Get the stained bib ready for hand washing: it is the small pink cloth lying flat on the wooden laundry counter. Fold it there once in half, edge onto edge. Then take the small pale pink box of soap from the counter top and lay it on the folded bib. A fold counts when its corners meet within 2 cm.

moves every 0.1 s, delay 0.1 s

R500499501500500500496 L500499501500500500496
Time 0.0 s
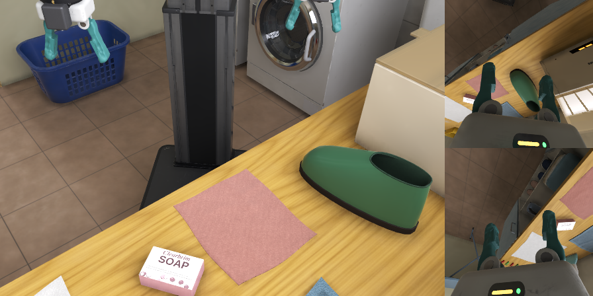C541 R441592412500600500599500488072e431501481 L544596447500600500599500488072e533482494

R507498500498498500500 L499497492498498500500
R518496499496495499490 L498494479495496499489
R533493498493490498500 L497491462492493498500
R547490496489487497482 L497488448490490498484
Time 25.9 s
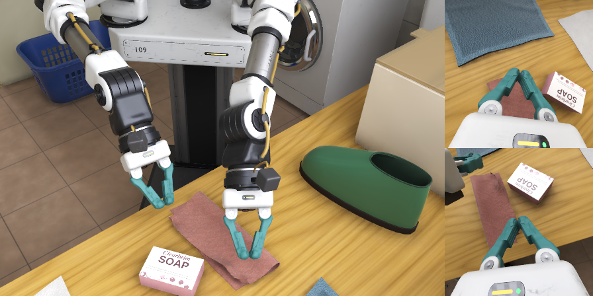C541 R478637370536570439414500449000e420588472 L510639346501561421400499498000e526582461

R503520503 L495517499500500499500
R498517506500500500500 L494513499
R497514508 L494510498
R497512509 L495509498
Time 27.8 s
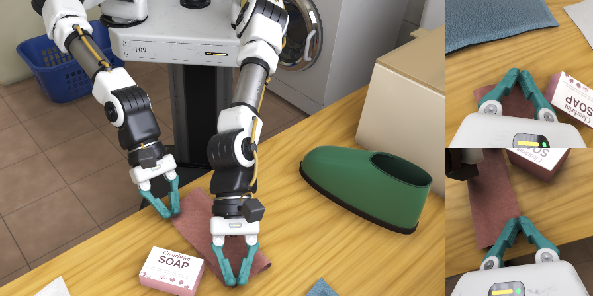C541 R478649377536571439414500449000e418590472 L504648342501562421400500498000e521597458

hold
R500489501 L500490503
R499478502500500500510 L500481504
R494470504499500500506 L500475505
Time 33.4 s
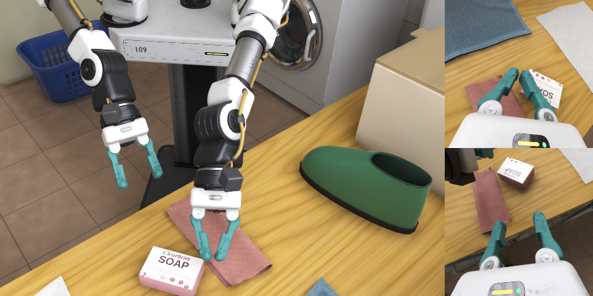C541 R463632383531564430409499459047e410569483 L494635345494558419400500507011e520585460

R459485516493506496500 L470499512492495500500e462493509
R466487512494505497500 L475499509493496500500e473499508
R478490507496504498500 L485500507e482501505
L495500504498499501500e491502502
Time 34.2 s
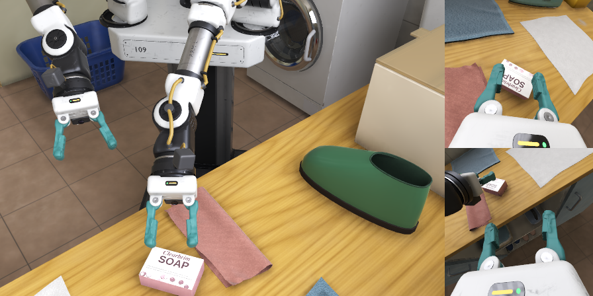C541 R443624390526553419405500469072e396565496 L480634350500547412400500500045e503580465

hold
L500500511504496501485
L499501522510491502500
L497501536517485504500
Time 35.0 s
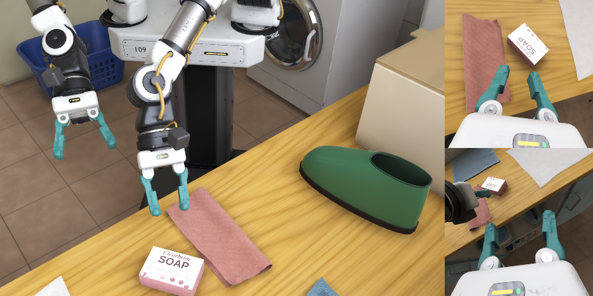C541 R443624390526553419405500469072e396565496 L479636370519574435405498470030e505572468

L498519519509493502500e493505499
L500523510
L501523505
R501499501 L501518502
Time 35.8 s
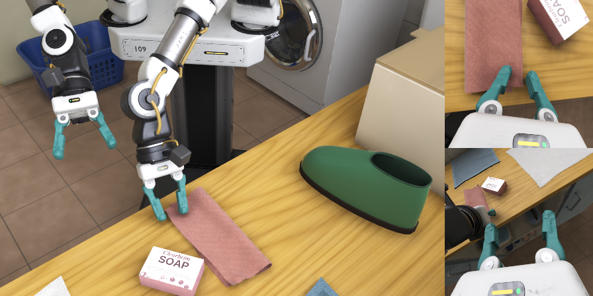C541 R443624390526553419405500469072e396565496 L478649377523581446408500461016e502575467

L505502503500500500492
L506502503500500500493
L505501503500500500495
hold
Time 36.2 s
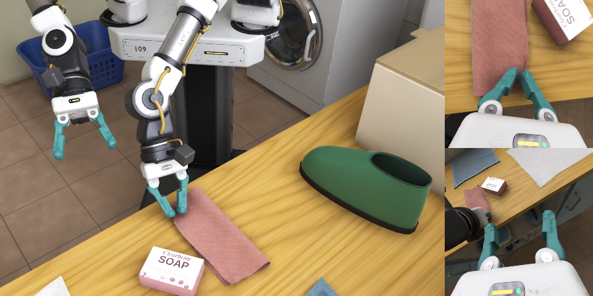C541 R443624390526553419405500469072e396565496 L480649378523581446408500461004e503573468

hold
hold
hold
L502501501
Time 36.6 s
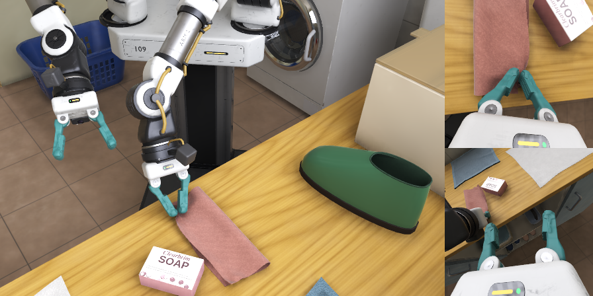C541 R443624390526553419405500469072e396565496 L480649378523581446408500461001e503573468

L502500501
L503495503
L504489505
L503485505
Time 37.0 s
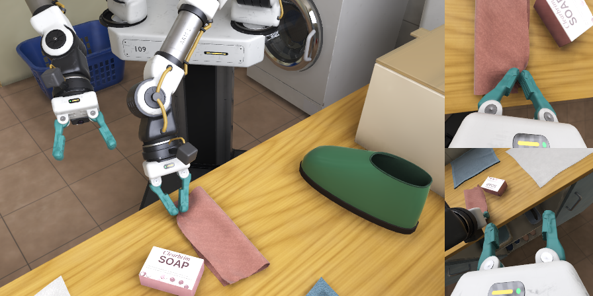C541 R443624390526553419405500469072e396565496 L481648378523581446408500461000e504572468

L503485505
L502491504
L501496502
hold
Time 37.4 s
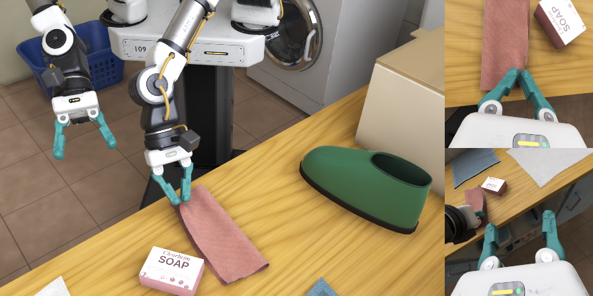C541 R443624390526553419405500469072e396565496 L482644380523581446408500461000e505568470

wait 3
L500499501
L500499500
hold
hold
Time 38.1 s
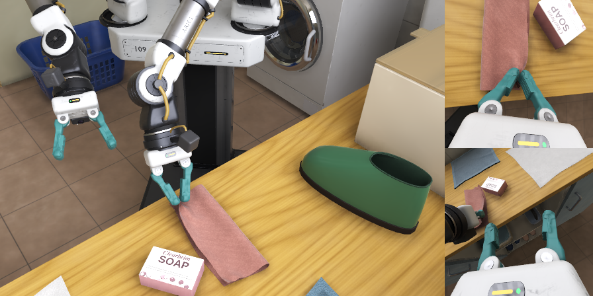C541 R443624390526553419405500469072e396565496 L482644379523581446408500461000e505568470

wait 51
L500503505
L499508508
L499510507
L500509504500500500515
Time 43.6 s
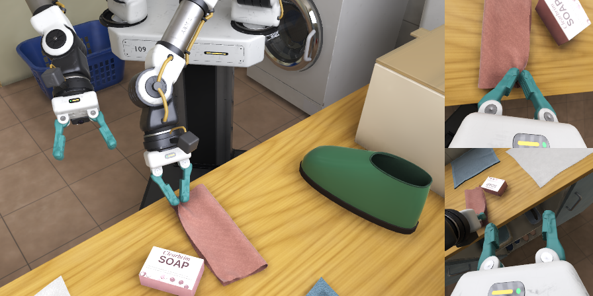C541 R443624390526553419405500469072e396565496 L481646381523581446408500461000e504568471

L501505502
L501501501
hold
hold
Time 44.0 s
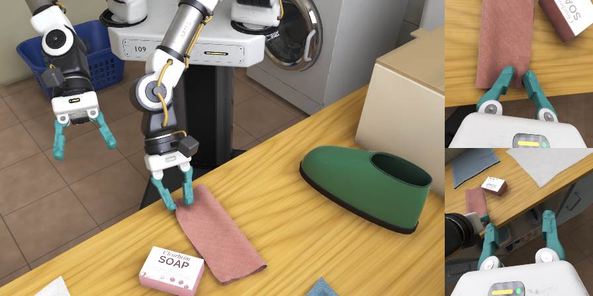C541 R443624390526553419405500469072e396565496 L481648382523581446408500461016e504569470

hold
L501487501
L501474500500500500506
L501469496499501500500
L501471488497503500515
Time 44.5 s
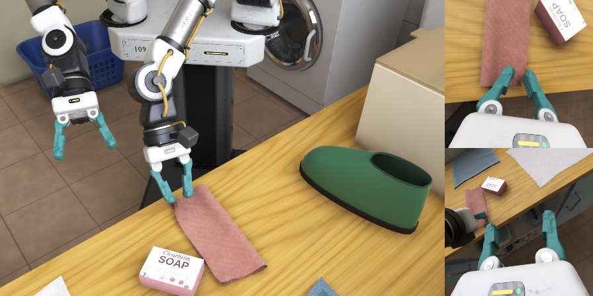C541 R443624390526553419405500469072e396565496 L481642381523581446408500461016e505567471

L500481472489509498500
L501490457481516496525
L500496447476520495500
L500497446476521495504
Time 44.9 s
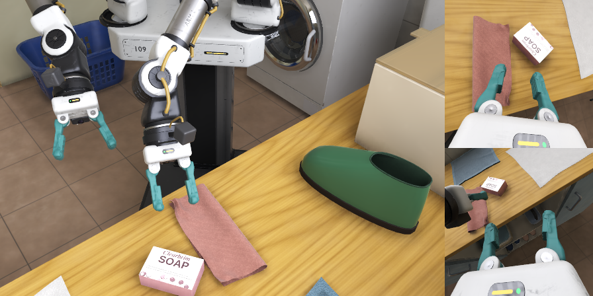C541 R443624390526553419405500469072e396565496 L481635367516568429403498477041e505568470

L499497457480517495500
L498498471486513497500
L498498485492508499500
hold
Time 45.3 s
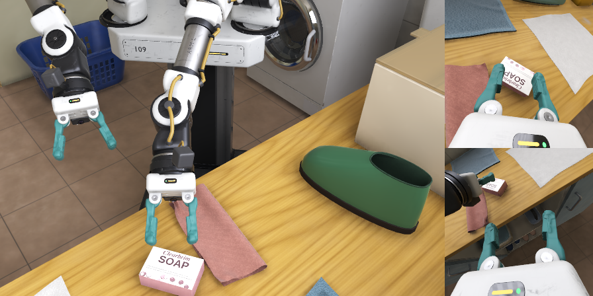C541 R443624390526553419405500469072e396565496 L480634351501549413400500499045e502578466

hold
hold
hold
hold
L501500502
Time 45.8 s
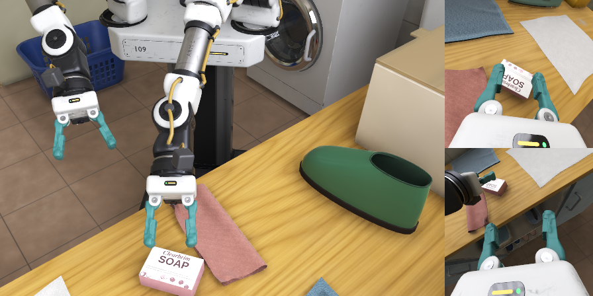C541 R443624390526553419405500469072e396565496 L480634350500547412400500500045e501580466

hold
hold
hold
L501506499
L502513495
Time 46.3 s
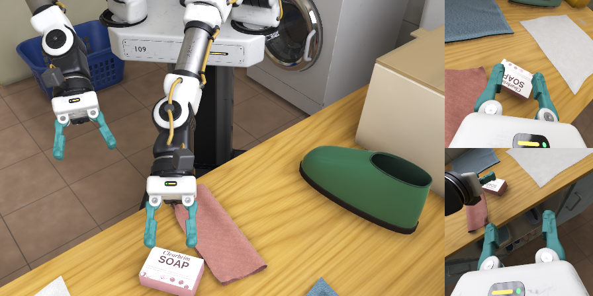C541 R443624390526553419405500469072e396565496 L480634350500547412400500500045e501580466

L502514495
L502512497
L500510499
L500508501
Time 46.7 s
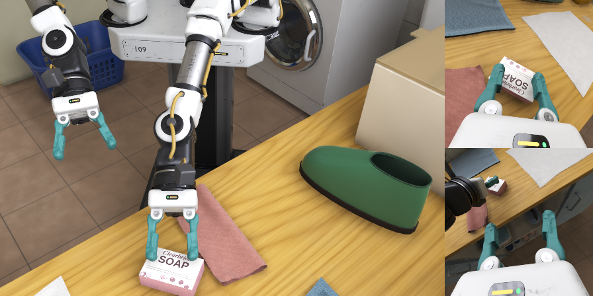C541 R443624390526553419405500469072e396565496 L480640348500547412400500500045e501586464

L499503504499504500500
L497502506499508500500e497495503
L497503507501510500500e506492502
L498505509502512500500e522490496
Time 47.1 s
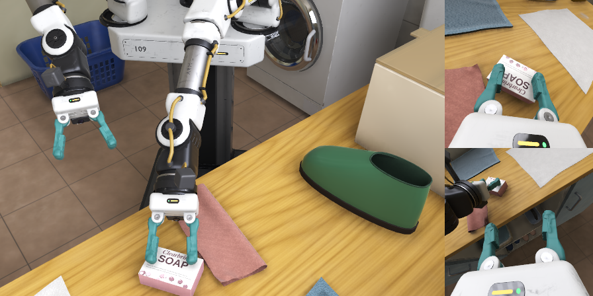C541 R443624390526553419405500469072e396565496 L480642348495546411400500505045e500586464

L496505512502516500500e542490492
L493505513501519500500
L492504513501522501500
L491504513501523501500
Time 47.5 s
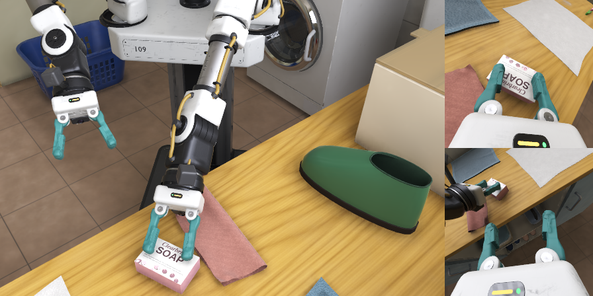C541 R443624390526553419405500469072e396565496 L478642352478547414403501526045e514582461

L491503513501523500500
L491503513501523500500
L492503513501524500500e519516498
L492503513501523500500e507512498
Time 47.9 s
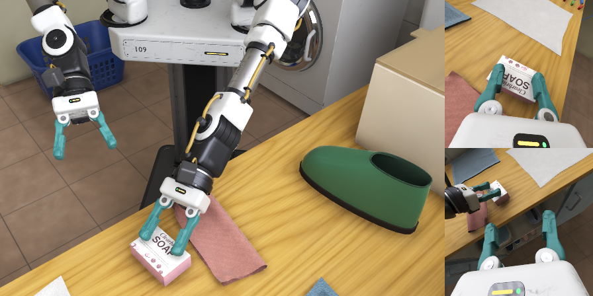C541 R443624390526553419405500469072e396565496 L474642356453546425416501554045e531587460

L491503513501522500500e499510498
L492502512501519500500e495509497
L495502508500512500500
hold
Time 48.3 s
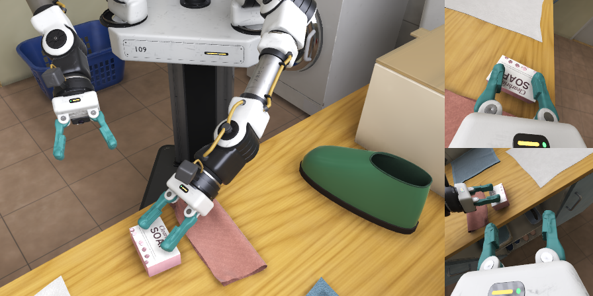C541 R443624390526553419405500469072e396565496 L472642360433547442435500576045e533590459

hold
L499490503
L500478503e492481503
L506470505501499499500e493471507
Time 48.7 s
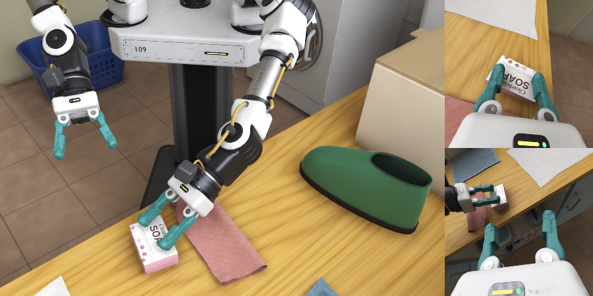C541 R443624390526553419405500469072e396565496 L471641361431547445438500578045e533590459

R501499501 L514470509501497499500e500467511
R508502495500499500500 L529475516502493499500
R517506488500498500500 L543480522503489498500
R525509482500497500500 L551483526504487497500
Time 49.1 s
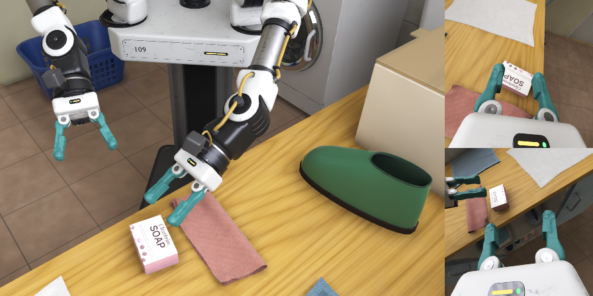C541 R444624389527553420405500469072e397565495 L477629364434548442434500575045e534576464

R529511479500497500500 L555483528505487496500
R529511478499497500500 L555483528505487496500
R529512477499497500500 L556482529505486497500
R529512477500497500500 L555482529504486497500
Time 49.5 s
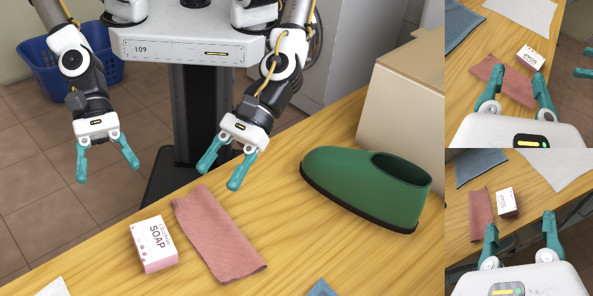C541 R455629380530553421406500465072e405571485 L500622374449555434421499561045e543559478

R529510478500497500500 L552483527504487497500
R525507481499498500500 L542487522504490497500
R519506485499498500500 L530491516503493498500
R509504492 L515495509502496499500
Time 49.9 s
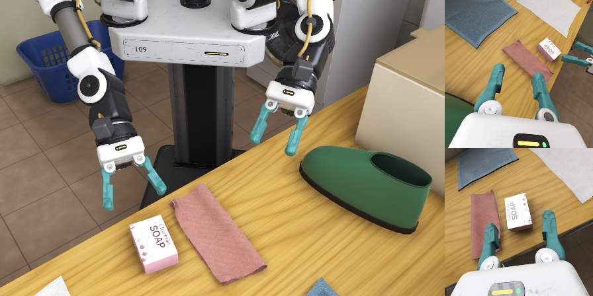C541 R466634370534553422408500461072e418575476 L521615384463560429411500545045e543548491

R502501497 L504498504
hold
hold
R500499502
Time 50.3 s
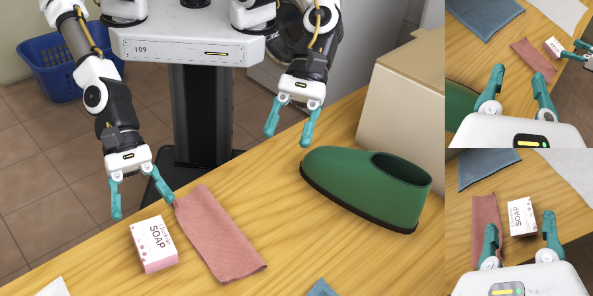C541 R469635368534553422409500460072e420579475 L525614386466562429409499542045e542546494

hold
L499498501
L498498501
hold
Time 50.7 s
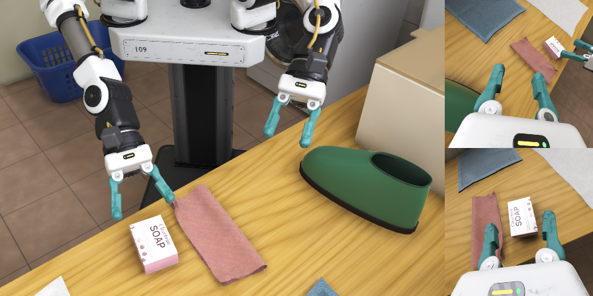C541 R469635368534553422409500460072e420579475 L525614386466562429409499542045e542546494

hold
hold
R503508496
R505517491
R507521487
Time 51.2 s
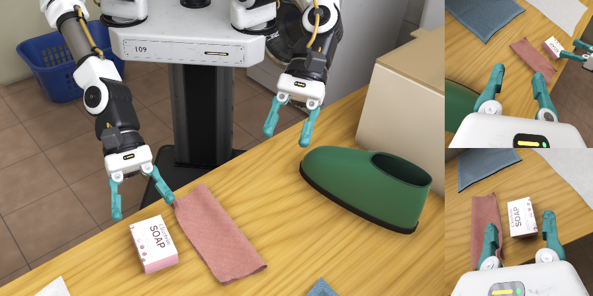C541 R469636367534553422409500460072e420581474 L525614386466562429409500542045e542546494

R506520486
R506516487
R505512488
R503507493
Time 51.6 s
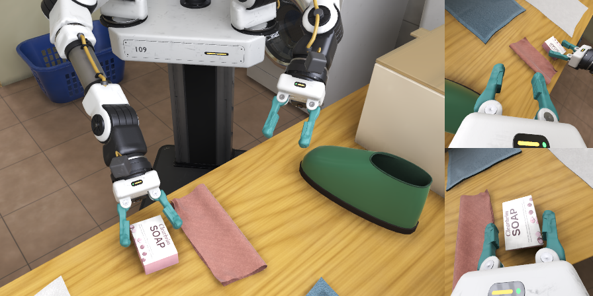C541 R472645361534553423409500460072e424594470 L525614386467562429409500542045e542546494

hold
hold
R500499502500500500488
hold
hold
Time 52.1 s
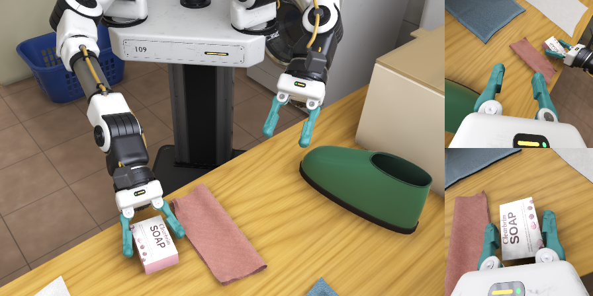C541 R473647359534553422409500460072e426598469 L525614386466562429409500542045e542546494

hold
hold
hold
R500497502
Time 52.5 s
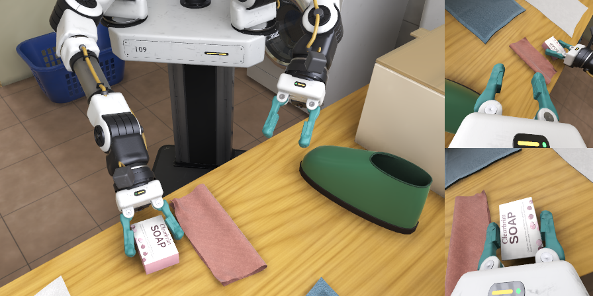C541 R473647359534553423409500460065e426598469 L525614386466562429409499542045e542546494

R501489505
R502480508499500500490
R502477511
R501480510
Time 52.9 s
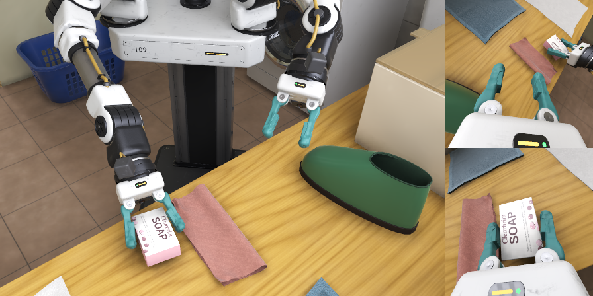C541 R474642360534553422409500460065e425594469 L525614386466562429409499542045e542546494

R500487507
hold
hold
hold
hold
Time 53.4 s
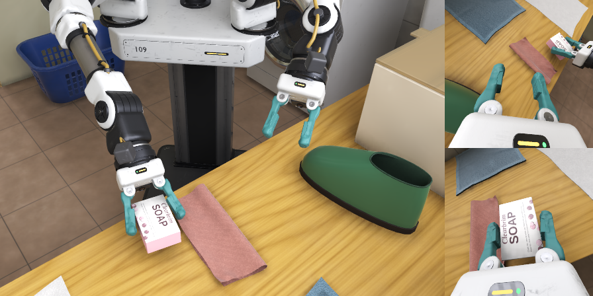C541 R474638362534553422409500460065e424588471 L525614386466562429409499542045e542546494

hold
hold
hold
R499498502
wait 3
R513498505500498500500
R529498508500496500500
R543499510500493500500
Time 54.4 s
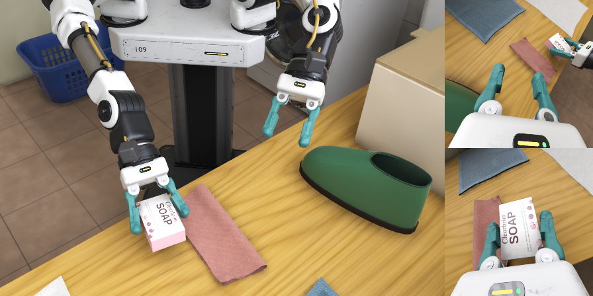C541 R478638363536553423409500458065e424588471 L525614386467562429409500542045e542546494

R548501511500492500500
R539510510500494500500
R524518507
R511519504499499499500
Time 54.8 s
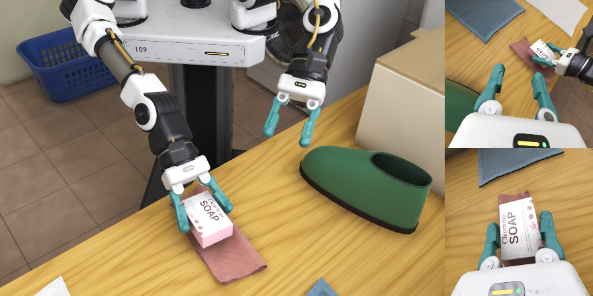C541 R495641366542553427414500450065e432592469 L525614386466562429409499542045e542546494

R503515503
R499508502
hold
hold
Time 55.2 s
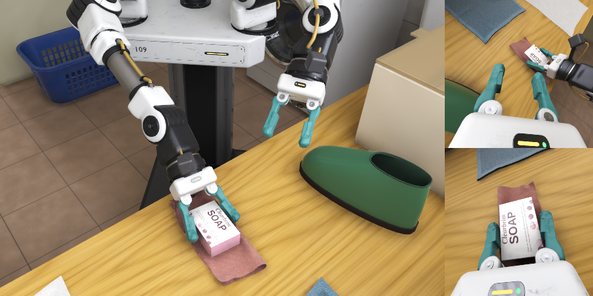C541 R497646366543553427414500449065e435595469 L525614386466562429409499542045e542546494

hold
R499499502500500500510
hold
hold
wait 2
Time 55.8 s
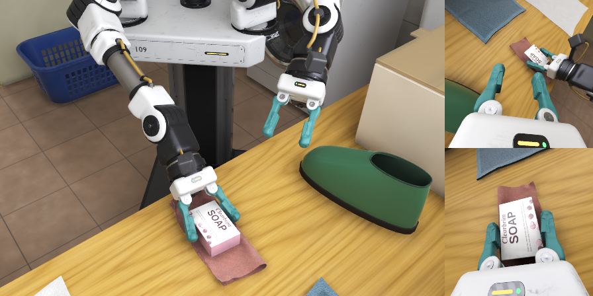C541 R497646366543553427414500449072e435595468 L525614386466562429409499542045e542546494

hold
R499497502
R497488507
R493478512
R491469516
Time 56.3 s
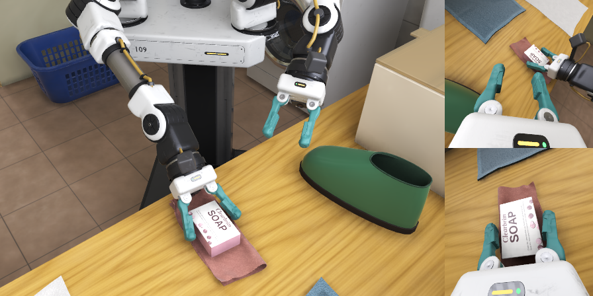C541 R497645367543553427414500449072e435593469 L525614386466562429409499542045e542546494

R492464520
R492458523
R492454525
R494460522
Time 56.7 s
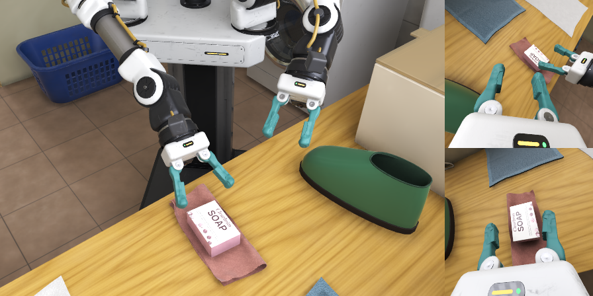C541 R494630374543553426414500450072e429578474 L525614386466562429409499542045e542546494

R496471517
R498484509
hold
hold
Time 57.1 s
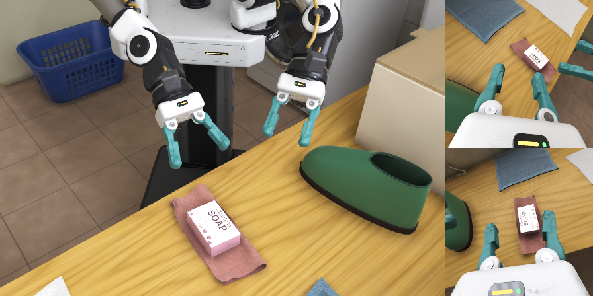C541 R492618381543553427414500449072e425568479 L525614386466562429409499542045e542546494

hold
hold
hold
hold
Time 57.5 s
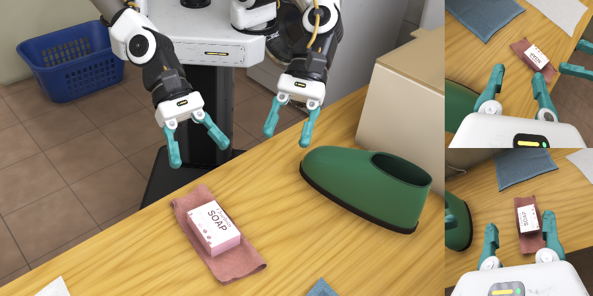C541 R492618380543553427414500449072e425568479 L525614386466562429409499542045e542546494

hold
hold
hold
hold
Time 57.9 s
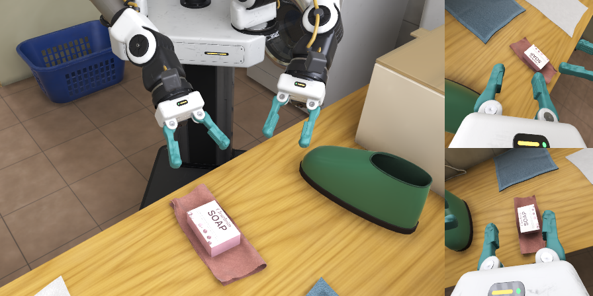C541 R492618380543553427414500449072e425568479 L525614386466562429409499542045e542546494

done
